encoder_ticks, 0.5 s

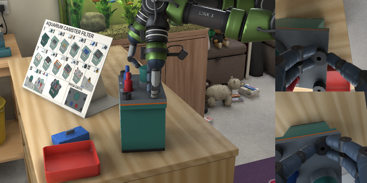R joints -12 19 85 -3 -70 -168, 640 -102 212, -12 5 -99, -99 -3 12, 15, tips 0 -16 144, 12 16 146, -12 16 146. L joints -20 25 75 -33 -106 -77, 624 75 209, 5 -13 -99, 1 99 -13, 14, tips 0 15 144, 12 -15 146, -12 -16 146. Torso joints 845. Base. Camera 666 1128 672, 0 -92 -40, -100 0 -2
1910,2266,3015,2008,1253,132,15,0,-16,144,12,16,146,-12,16,146,1816,2338,2901,1668,838,1175,14,0,15,144,12,-15,146,-12,-16,146,845,0,0,2048

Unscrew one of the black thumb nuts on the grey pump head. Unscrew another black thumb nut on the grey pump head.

1884,2272,3007,1822,1183,489,30,0,-25,145,12,24,146,-12,25,146,1823,2299,2959,1684,1006,883,30,0,25,144,12,-25,146,-12,-25,146,845,0,0,2048
